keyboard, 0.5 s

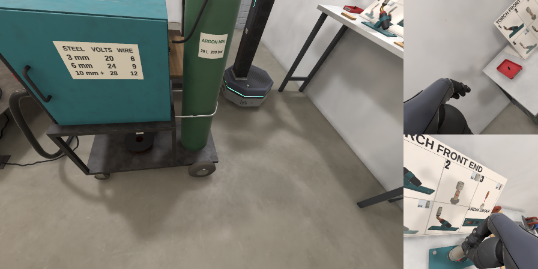R 1229 114 1357, 1 100 0, 90 -1 -44, 0, tips 14 43 124, 23 48 125, 6 49 123, -10 43 56, -22 42 51. L 1027 -38 1860, 0 100 0, -100 0 4, 96, tips 15 12 123, 21 -106 124, 4 -106 125, -13 -107 122, -28 -104 102. Base. Camera 1193, 9 78 62, 99 -12 0

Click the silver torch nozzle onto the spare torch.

R> a1 f3 s1
